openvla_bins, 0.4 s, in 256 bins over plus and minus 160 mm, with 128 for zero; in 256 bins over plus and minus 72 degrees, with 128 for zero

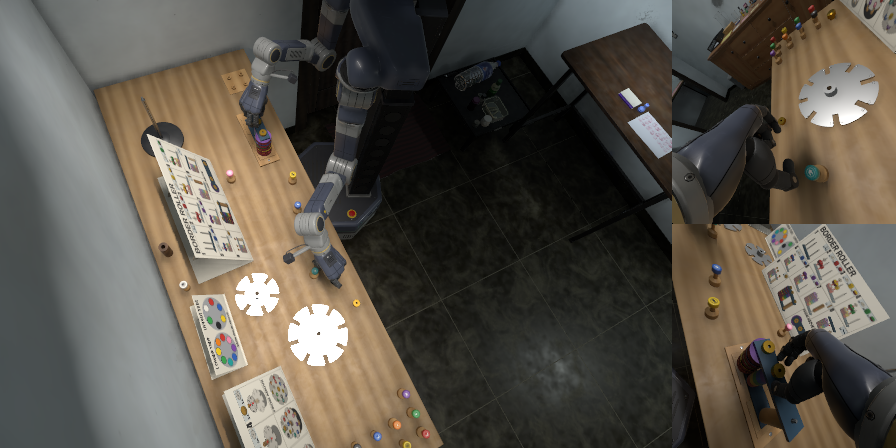R -271 -367 1439, -13 34 93, -39 85 -37, 32, tips 14 23 125, 24 70 125, 6 70 125, -10 41 64, -21 39 58. L -32 163 1315, -12 35 93, -68 -71 17, 28, tips 16 -17 107, 16 -77 108, 6 -43 74, -10 -40 66, -21 -39 59. Base. Camera 1393, 13 -35 -93

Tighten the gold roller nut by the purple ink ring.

127 129 128 138 100 53 85 128 128 128 128 128 128 128 128 128 128 128 129 128 128 129 128 128 128 128 128 128 75 128 128 128 128 128 128 128 128 128 128 128 128 128 128 128 128 128 128
